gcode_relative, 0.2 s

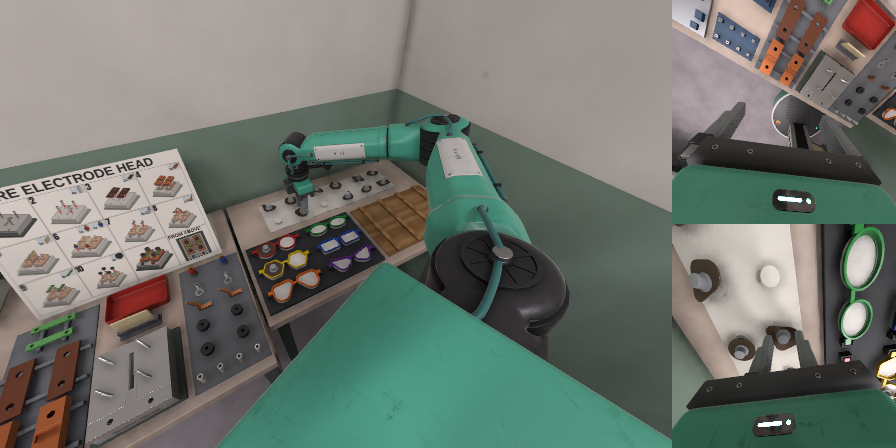R 592 -456 33, 0 0 -100, -94 35 0, 32. L 478 248 291, 0 0 -100, 0 -100 0, 110. Base. Head -49 45. Camera 108 -62 578, 45 -53 -71, -76 -65 0

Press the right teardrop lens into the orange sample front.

T1 G91 G1 X-0.1 Y-0.1 Z-3.7 A0.1 B0.1 C0.0 S0.4
